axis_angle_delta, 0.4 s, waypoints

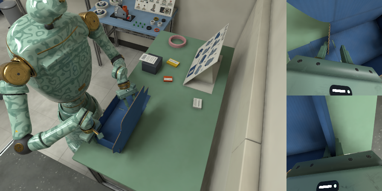R 421 -212 806, 9 1 -100, 9 -100 0, 9. L 484 51 836, 53 -28 -80, -47 -88 0, 40. Base. Camera 859 -461 1726, -32 54 -78, 87 50 -1

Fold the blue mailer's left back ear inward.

right position: 0.0 0.0 -0.3; rotation: -0.16 0.81 -0.56 0.3; gripper: 0.0
left position: -0.2 -2.3 0.0; rotation: 0.09 0.20 0.98 14.3; gripper: 4.0
base: 0.0 0.0 0.0
